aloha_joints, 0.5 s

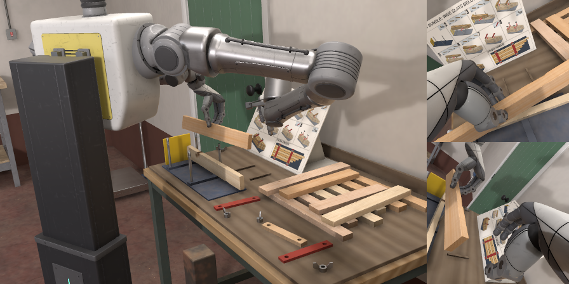R joints 14 85 -55 133 -11 -22 74, 486 -263 253, 33 17 -93, 73 58 36, 54, tips 13 16 134, 25 85 135, 7 86 136, -11 86 132. L joints 55 34 -68 119 44 -80 71, 538 -17 220, -25 -5 -97, -90 38 22, 13, tips 16 -35 134, 25 -64 135, 7 -64 135, -11 -63 132. Torso joints 889. Base. Camera -906 -996 716, 79 54 -31, 54 -84 -8
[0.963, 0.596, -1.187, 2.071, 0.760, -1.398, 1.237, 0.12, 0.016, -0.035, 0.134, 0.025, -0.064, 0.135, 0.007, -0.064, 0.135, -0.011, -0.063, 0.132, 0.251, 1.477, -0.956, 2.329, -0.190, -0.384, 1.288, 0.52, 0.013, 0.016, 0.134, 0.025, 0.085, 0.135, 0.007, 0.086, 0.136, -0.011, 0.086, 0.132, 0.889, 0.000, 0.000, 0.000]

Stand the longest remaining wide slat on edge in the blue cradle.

[0.850, 0.728, -1.225, 2.189, 0.537, -1.251, 1.165, 0.00, 0.018, -0.063, 0.123, 0.022, -0.049, 0.129, 0.006, -0.057, 0.132, -0.011, -0.056, 0.129, 0.879, 1.635, -1.520, 2.327, 0.564, -0.197, 0.697, 0.52, 0.013, 0.016, 0.134, 0.024, 0.085, 0.135, 0.007, 0.086, 0.136, -0.011, 0.086, 0.132, 0.889, 0.000, 0.000, 0.000]
